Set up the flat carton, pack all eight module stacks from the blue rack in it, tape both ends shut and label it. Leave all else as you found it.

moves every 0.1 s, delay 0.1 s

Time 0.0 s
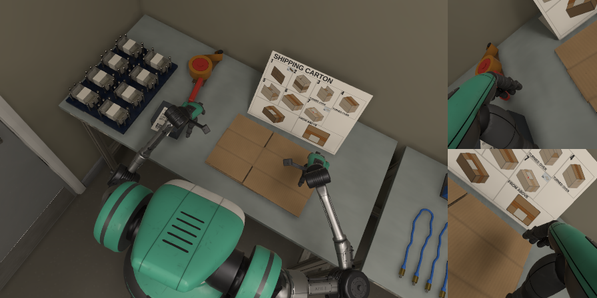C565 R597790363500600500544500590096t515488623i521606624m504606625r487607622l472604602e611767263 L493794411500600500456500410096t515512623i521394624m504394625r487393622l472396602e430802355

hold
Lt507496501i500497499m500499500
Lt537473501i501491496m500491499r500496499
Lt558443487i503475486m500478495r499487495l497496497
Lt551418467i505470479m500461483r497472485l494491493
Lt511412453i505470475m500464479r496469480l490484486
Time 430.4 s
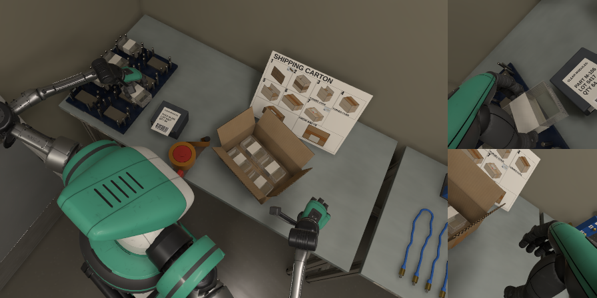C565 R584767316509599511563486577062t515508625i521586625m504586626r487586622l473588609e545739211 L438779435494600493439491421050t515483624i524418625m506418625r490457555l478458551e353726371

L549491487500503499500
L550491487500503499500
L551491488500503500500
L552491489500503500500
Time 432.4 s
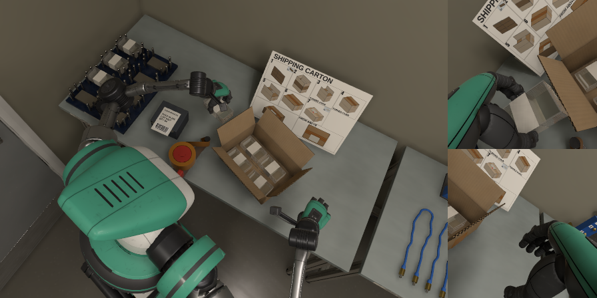C565 R585767316509599511563486577062t515508625i521586625m504586626r487586622l473588609e545739211 L513769416493600494427491432050t515483624i523418625m506418625r490457555l478458551e424758417

L538502477501502499500
L535503474
L532503472
L529503470
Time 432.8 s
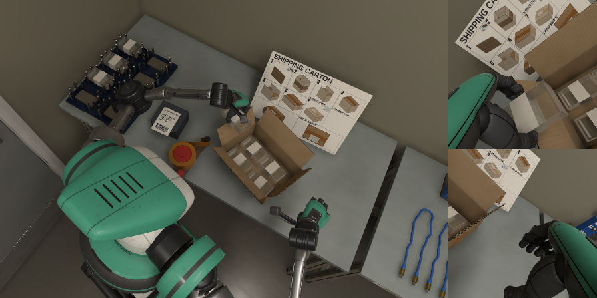C565 R584767316509599511563486577062t515508625i521586625m504586626r487586622l473588609e545739211 L531770405493600494425491434050t515483624i523418625m506418625r490457555l478458551e440757414

L526505468500501499500
L523507466
L522508465e525499487
L520509464
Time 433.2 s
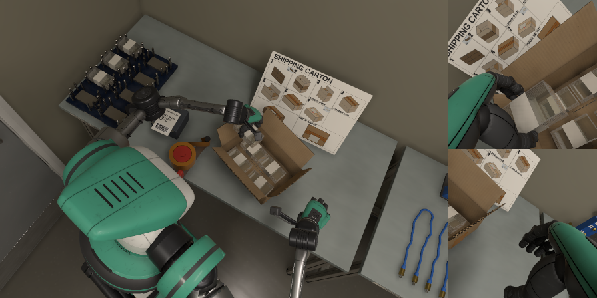C565 R585767316509599511563486577062t515508625i521586625m504586626r487586622l473588609e545739211 L541772394494600494425491435050t515483624i523418625m506418625r490457555l478458551e453757409

L519510464500501500500
L520512463e522494486
L519514464500501500500e519486488
L516516466e516485489
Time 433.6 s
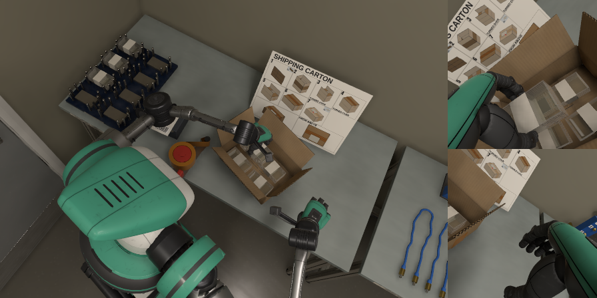C565 R585767316509599511563486577062t515508625i521586625m504586626r487586622l473588609e545739211 L551777377493600495424491435050t515483624i523418625m506418625r490457555l478458551e463756403

L513520470
L512524476
L510527482
L507530486
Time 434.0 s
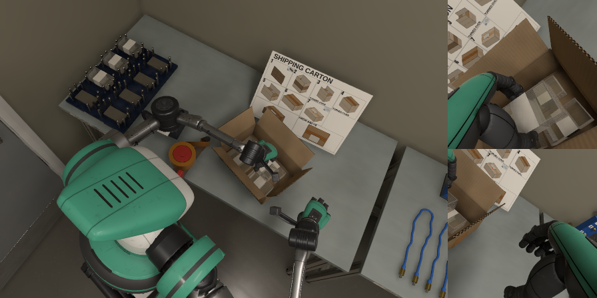C565 R585767316509599511563486577062t515508625i521586625m504586626r487586622l473588609e545739211 L556785366493600495424491436050t515483624i523418625m506418625r490457555l478458551e469754397

L505531491e502512496
L502531496i500508500m499509498
L501527499
L501522500
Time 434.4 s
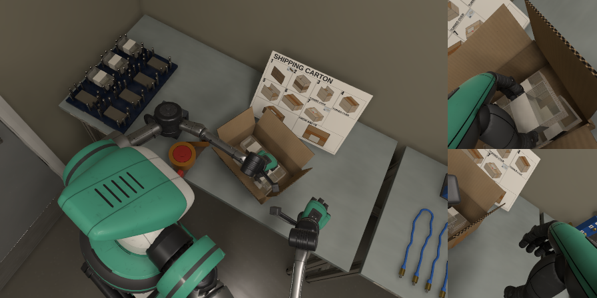C565 R585767316509599511563486577062t515508625i521586625m504586626r487586622l473588609e545739211 L558799362493600495424491436050t515483624i524418625m506418625r490457555l478458551e471759395

L501517500
L499515500
L499512500
L499509500
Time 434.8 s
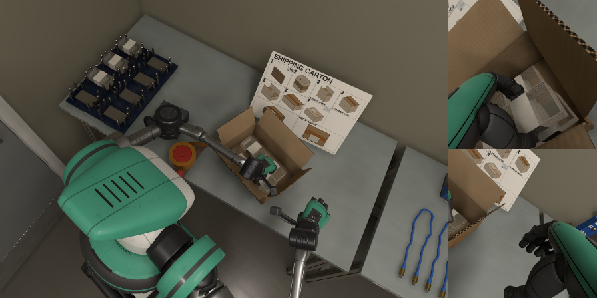C565 R585767316509599511563486577062t515508625i521586625m504586626r487586622l473588609e545739211 L558806362493600495424491436050t515483624i524418626m506418625r490457555l478458551e470763394

L500506501
hold
L500500500
hold
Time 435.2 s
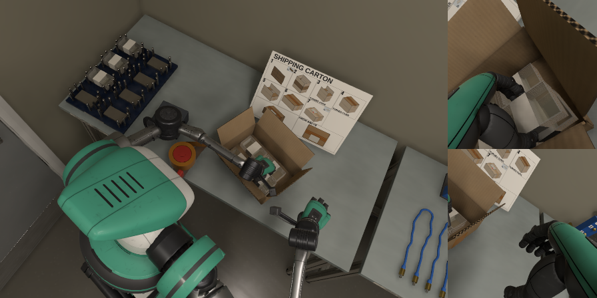C565 R585767316509599511563486577062t515508625i521586625m504586626r487586622l473588609e545739211 L558808362493600495424491436050t515483624i524418626m506418625r490457555l478458551e470764394

hold
Lt500491499i500504500m500504500
Lt501500500i500501500m500501500
Lt500501500i500499500m500499500
Lt500501500i500498500m500498500
Lt500502500i500497500m500498500
Lm500498500
Lt500502500
Lt500503500i500501500
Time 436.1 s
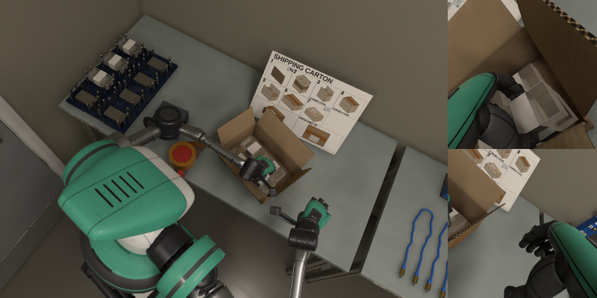C565 R585767316509599511563486577062t515508625i521586625m504586626r487586622l473588609e545739211 L558809362493600495424491436055t515485624i524415626m506415626r490457555l478458551e470764394

Li500502500m500501500
Lm500502500
Lt500503500
hold
hold
